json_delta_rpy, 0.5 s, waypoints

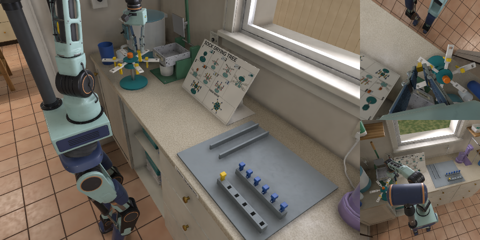R 380 223 285, -1 0 -100, -77 64 0, 19. Base. Camera -48 -913 793, 39 67 -63, 86 -51 0

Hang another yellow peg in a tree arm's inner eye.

{"arm": {"position": {"x": 1.3, "y": 168.6, "z": 7.4}, "rotation": {"roll": -0.1, "pitch": -0.2, "yaw": 34.8}, "grip": 0.00}, "base": {"forward": -0.1, "left": -0.1, "turn_left": 0.0}}
